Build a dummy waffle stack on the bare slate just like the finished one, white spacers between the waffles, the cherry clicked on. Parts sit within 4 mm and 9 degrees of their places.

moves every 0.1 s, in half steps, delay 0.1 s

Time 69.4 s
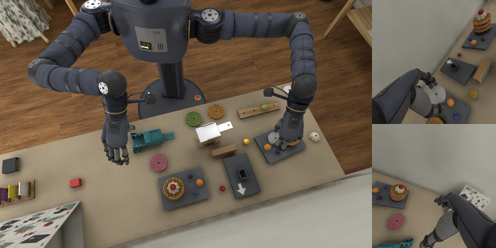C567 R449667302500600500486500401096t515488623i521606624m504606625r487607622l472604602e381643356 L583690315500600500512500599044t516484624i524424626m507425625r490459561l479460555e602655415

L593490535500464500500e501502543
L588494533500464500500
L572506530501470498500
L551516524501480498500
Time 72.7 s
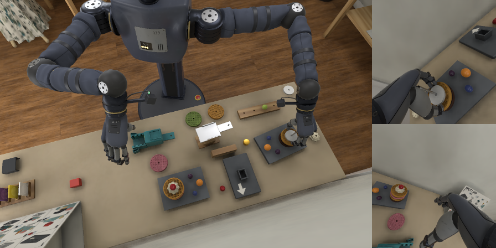C567 R449666302500600500486500401096t515488623i521606624m504606625r487607622l472604602e381643356 L608714324500600500479500598053t515488624i523421625m507420625r490459561l479460555e602655427

Lt500503500i500490499m500493500r500501504
Li500498500m500495500r500500502l500500502
Li500502500r500500502
Lm500499500
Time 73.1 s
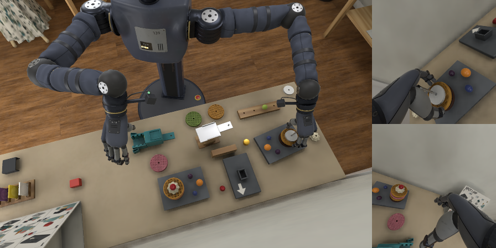C567 R449667302500600500486500401096t515488623i521606624m504606625r487607622l472604602e381643356 L608715324500600500479500598066t515493624i524410625m507412625r490460565l479460557e602655427

Lm500502500l500501501
Li500501500
hold
R497500503 L500496500l501500501
R477502515500502500500 L498474499
R454504530500506500500 L497444501
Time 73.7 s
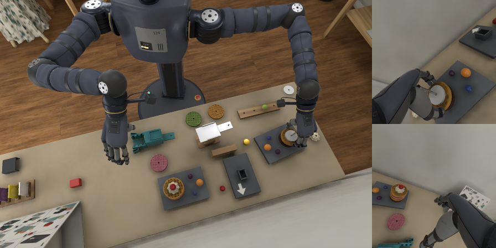C567 R449667302500600500486500401096t515488623i521606624m504606625r487607622l472604602e381643357 L608714324500600500479500598064t515492624i523413625m507413625r491460566l479461559e602655427

R427504545500510500500 L499416504
R412506557500512500500e415488545 L495404502500502500500t500502500i500499500m500499500
R404508560500512500500e408486557 L460422498500506500500e501506492
R403510559502512501500 L423450490500512500500t500504500i500497500m500497500
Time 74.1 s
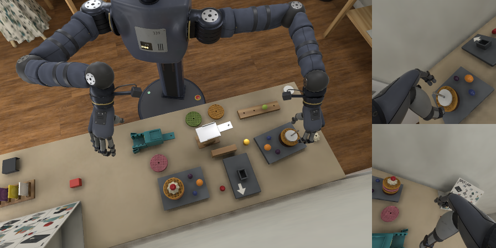C567 R435668311500600499480499402096t515488623i521606624m504606625r487607622l472604602e368643363 L608699324500600500479500598065t515493624i523413625m507413625r491460566l479461560e602654428

R401512557502512501500 L400474488500516500500
R403508557503512499500 L392482485500518500500t500503500i500497500m500497500
R401508559502512501500 L390484486502518501500t500503500i500497500m500497500
R400506560502512501500 L391484484502520501500t500503500i500497500m500497500
